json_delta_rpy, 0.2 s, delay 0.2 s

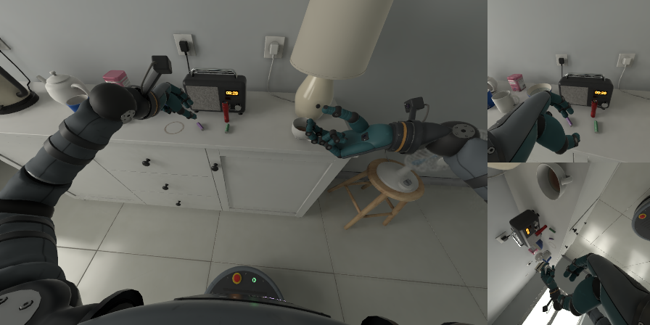R 440 -138 238, 19 91 38, 16 35 -92, 34, tips 15 22 125, 24 71 125, 6 71 125, -10 40 66, -21 38 59. L 534 200 179, 41 -44 -80, -86 -48 -17, 38, tips 15 -21 125, 24 -73 125, 7 -74 125, -10 -40 66, -21 -39 60. Camera 128 6 467, 61 5 -79, 8 -100 0

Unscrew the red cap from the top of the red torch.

{"right": {"position": {"x": 1.9, "y": 2.1, "z": -6.6}, "rotation": {"roll": 8.9, "pitch": 16.5, "yaw": 3.4}, "grip": 0.36}, "left": {"position": {"x": 16.9, "y": -3.1, "z": -9.2}, "rotation": {"roll": -5.3, "pitch": -2.2, "yaw": 4.4}, "grip": 0.40}}
